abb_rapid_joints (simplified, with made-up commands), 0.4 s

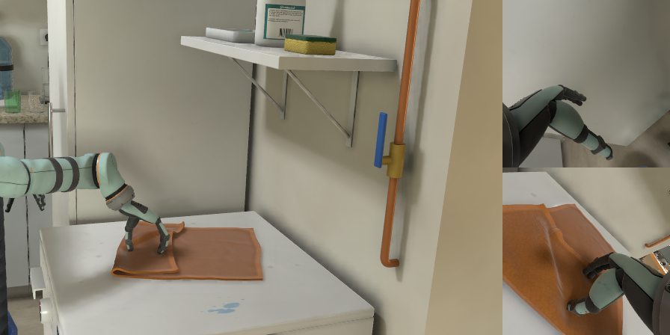R joints 14 69 -24 110 54 -74 81, 457 -411 867, 1 0 -100, 94 -34 1, 53, tips 13 7 104, 18 72 105, 4 72 106. L joints -35 15 -13 133 17 -65 30, 236 239 762, 0 0 -100, -100 0 0, 81, tips 13 10 103, 18 -89 104, 3 -89 105. Torso joints 280. Camera 156 -1658 1390, 39 89 -25, 92 -39 6
T_ROB_R: MoveAbsJ [14.3,69.4,-24.0,110.0,54.1,-73.5,81.4], v10, fine, tool0;
T_ROB_R: g_MoveTo 52.8;
T_ROB_R: Set_thumb [12.7,6.8,104.3];
T_ROB_R: Set_index [17.8,72.2,105.2];
T_ROB_R: Set_middle [3.5,72.2,105.7];
T_ROB_L: MoveAbsJ [-34.6,15.1,-13.0,133.3,17.2,-65.1,30.4], v10, fine, tool0;
T_ROB_L: g_MoveTo 80.6;
T_ROB_L: Set_thumb [12.7,10.2,103.3];
T_ROB_L: Set_index [17.8,-89.0,104.3];
T_ROB_L: Set_middle [3.5,-89.5,105.3];
Set_torso [280.1];

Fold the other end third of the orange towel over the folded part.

T_ROB_R: MoveAbsJ [3.2,74.6,-19.9,119.1,51.1,-71.4,86.6], v150, fine, tool0;
T_ROB_R: Set_index [17.8,72.1,105.3];
T_ROB_R: Set_middle [3.5,71.4,105.9];
T_ROB_L: MoveAbsJ [-34.6,15.1,-13.0,133.3,17.1,-65.2,30.4], v10, fine, tool0;
